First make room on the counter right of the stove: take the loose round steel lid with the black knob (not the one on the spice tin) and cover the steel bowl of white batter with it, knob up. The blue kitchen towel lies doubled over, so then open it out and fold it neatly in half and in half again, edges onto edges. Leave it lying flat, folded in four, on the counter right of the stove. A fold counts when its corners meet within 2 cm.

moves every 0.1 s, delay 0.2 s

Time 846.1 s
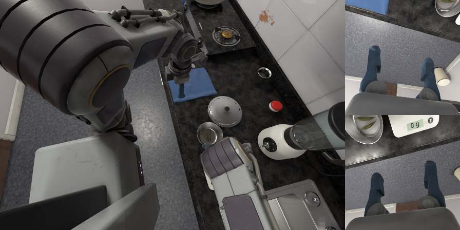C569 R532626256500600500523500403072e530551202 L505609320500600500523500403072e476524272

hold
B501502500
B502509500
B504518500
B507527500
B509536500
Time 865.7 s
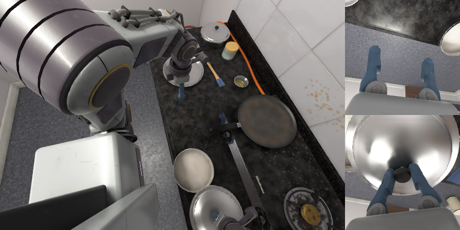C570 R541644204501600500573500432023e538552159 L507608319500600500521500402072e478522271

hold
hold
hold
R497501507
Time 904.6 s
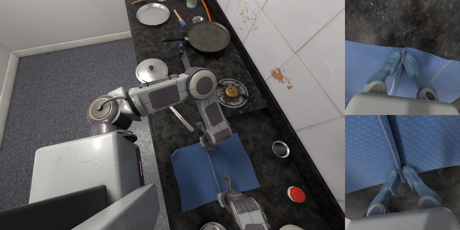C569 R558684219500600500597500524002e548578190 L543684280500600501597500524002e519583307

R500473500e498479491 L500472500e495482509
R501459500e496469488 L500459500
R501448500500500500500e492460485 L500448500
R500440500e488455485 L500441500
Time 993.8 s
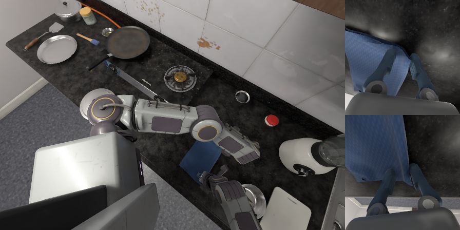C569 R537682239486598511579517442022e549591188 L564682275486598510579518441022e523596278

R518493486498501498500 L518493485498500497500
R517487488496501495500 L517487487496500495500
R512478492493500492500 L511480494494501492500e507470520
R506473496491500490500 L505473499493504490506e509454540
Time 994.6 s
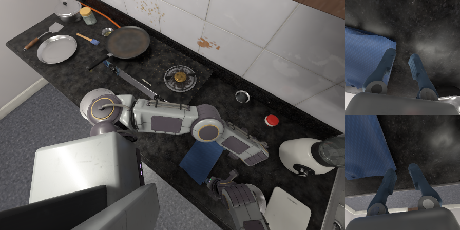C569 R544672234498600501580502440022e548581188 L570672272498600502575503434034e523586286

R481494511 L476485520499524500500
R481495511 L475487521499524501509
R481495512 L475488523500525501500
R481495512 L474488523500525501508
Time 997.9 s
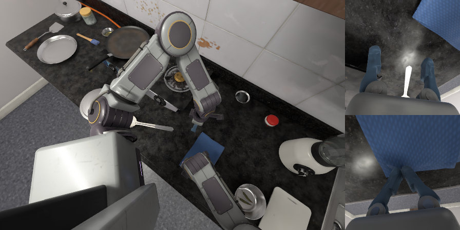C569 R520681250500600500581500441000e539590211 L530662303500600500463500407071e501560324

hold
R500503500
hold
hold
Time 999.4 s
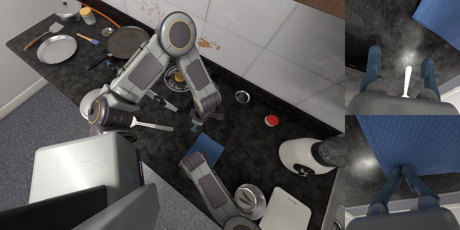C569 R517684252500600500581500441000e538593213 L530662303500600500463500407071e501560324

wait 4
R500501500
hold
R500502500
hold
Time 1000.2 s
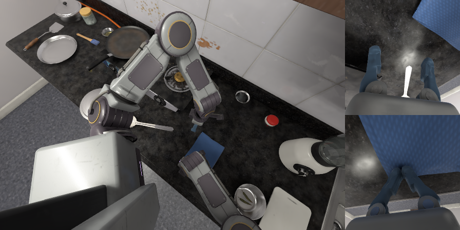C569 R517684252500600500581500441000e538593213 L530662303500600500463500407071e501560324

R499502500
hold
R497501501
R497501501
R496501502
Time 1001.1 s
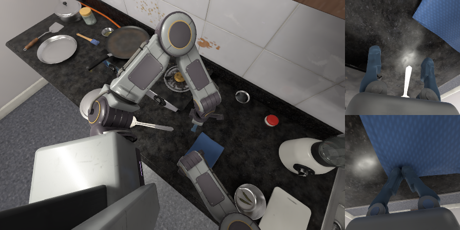C569 R516685252500600500581500441000e537593214 L530662303500600500463500407071e501560324

hold
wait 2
R499500500
Re501505498
R499500500
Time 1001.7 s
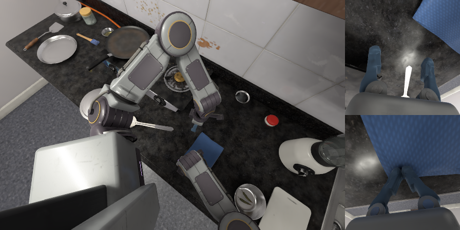C569 R515685253500600500581500441000e537593215 L530662303500600500463500407071e501560324

R498499500e502507496
R496499500e500506499
R493499500
R492496500
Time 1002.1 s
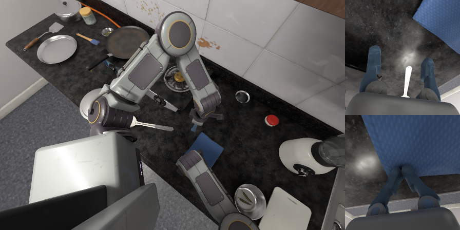C569 R514684253500600500581500441000e537595214 L530662303500600500463500407071e501560324

R493491499500500500515
R499481499
R506473498500500500526
R510472498
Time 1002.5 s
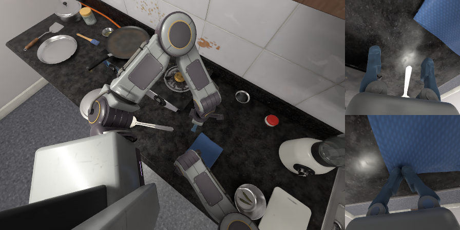C569 R512680252500600500581500441006e537594214 L530662303500600500463500407071e501560324

R511477498
R508485499
hold
hold
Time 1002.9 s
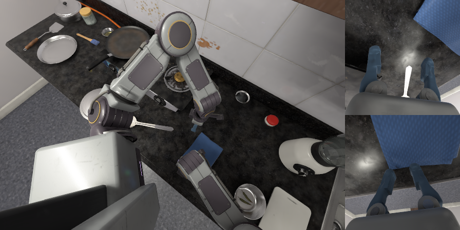C569 R515673252500600500581500441026e539588211 L530662303500600500463500407071e501560324

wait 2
R500503500500500500496
R500505500500500500485
R500509501
R500512502500501500475
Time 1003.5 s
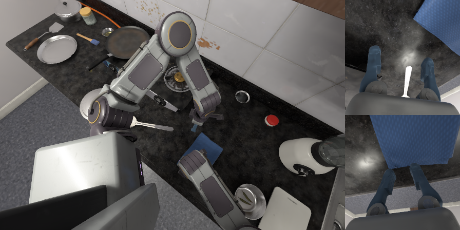C569 R516674252500600500581500441026e539588211 L530662303500600500463500407071e501560324

R500516502
R500517501
R500518501
R499518500
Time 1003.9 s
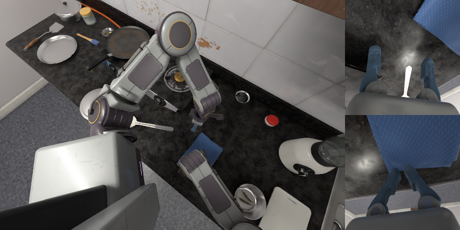C569 R516678252500600500580500440000e538591212 L530662303500600500463500407071e501560324

R497514500
R494510498
R491505498
R490503497e498507502
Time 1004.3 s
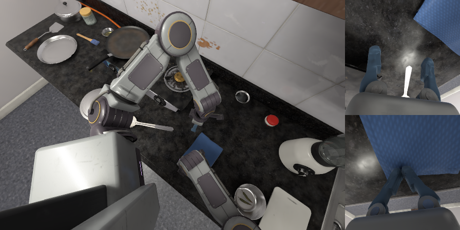C569 R515683252500600500580500440000e537594213 L530662303500600500463500407071e501560324

R489501497
R489501497
R491500498
R494500499
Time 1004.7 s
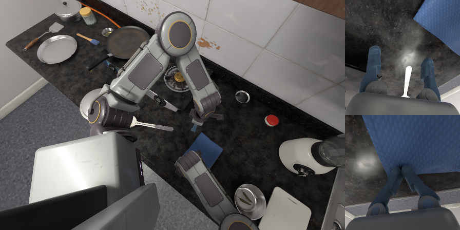C569 R511684251500600500580500440000e537596214 L530662303500600500463500407071e501560324

R496500499
hold
hold
hold
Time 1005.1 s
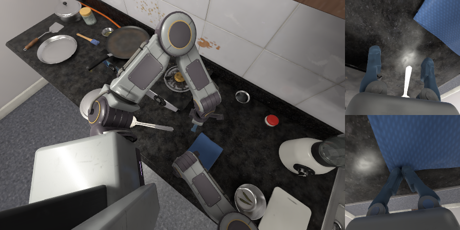C569 R510684251500600500580500440000e537596214 L530662303500600500463500407071e501560324

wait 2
R500501500
hold
R500502500
R500502500
hold
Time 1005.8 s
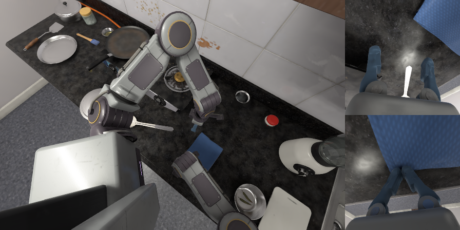C569 R510684251500600500580500440000e537596214 L530662303500600500463500407071e501560324

hold
R500501500
hold
hold
R500501500
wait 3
R500499500
R500497500
R501492500
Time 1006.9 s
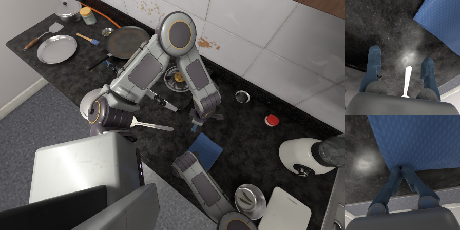C569 R510685251500600500580500440000e537596214 L530662303500600500463500407071e501560324

R502485499500500500510
R506476496500500500507
R511469492500500500525
R521466486
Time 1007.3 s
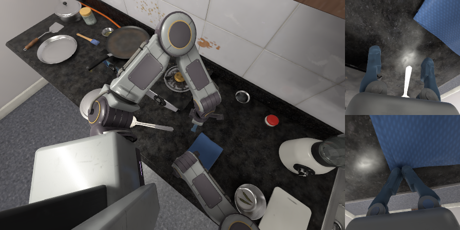C569 R511679250500600500580500440003e538593213 L530662303500600500463500407071e501560324

R529465480499500500539
R537465475
R540465472499500500540e517474457
R541467472500500500534
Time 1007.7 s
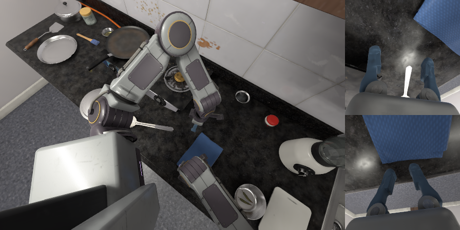C569 R520667244500600500580500440037e543584204 L530662303500600500463500407071e501560324

R538469473500500500530e509473458
R531475478e504475468
R523482484
R513490491
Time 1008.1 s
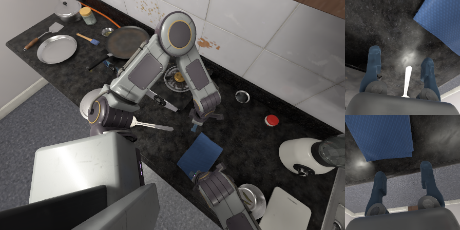C569 R531658236500600500580500440069e547575190 L530662303500600500463500407071e501560324

hold
hold
hold
hold
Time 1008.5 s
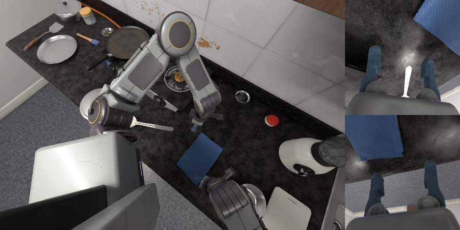C569 R535656234500600500580500440072e547573187 L530662303500600500463500407071e501560324

hold
hold
hold
hold
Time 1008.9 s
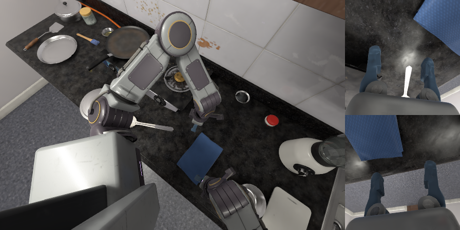C569 R535656234500600500580500440072e547573187 L530662303500600500463500407071e501560324

hold
hold
hold
hold
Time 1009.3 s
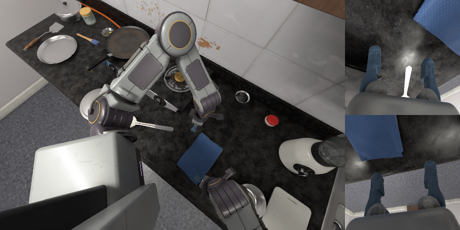C569 R535656234500600500580500440072e547573187 L530662303500600500463500407071e501560324

done
